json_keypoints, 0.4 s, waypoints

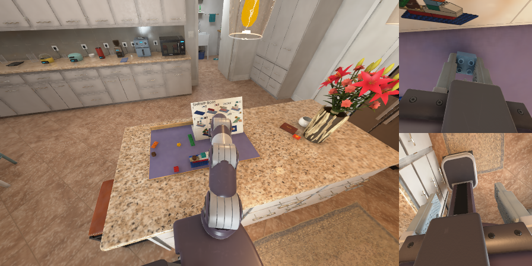R 331 -114 1220, 0 0 -100, 0 -100 0, 94. L 239 736 969, 4 17 -98, 97 -25 0, 31. Base. Head 76 45. Camera -39 83 1743, 17 69 -71, 97 -24 0
{"right": {"points": [330.7, -113.4, 1340.3, 330.5, -56.6, 1220.2, 330.5, -170.6, 1220.4]}, "left": {"points": [234.0, 715.1, 1087.5, 263.9, 729.5, 969.4, 214.9, 742.2, 969.4]}, "base": [0.0, 0.0, 0.000], "head": [1.327, 0.781]}

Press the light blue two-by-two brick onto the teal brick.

{"right": {"points": [329.9, -114.1, 1340.6, 329.8, -57.1, 1220.6, 329.9, -171.1, 1220.6]}, "left": {"points": [207.1, 681.2, 1157.6, 220.3, 700.2, 1039.4, 200.4, 703.5, 1039.4]}, "base": [0.0, 0.6, 0.000]}
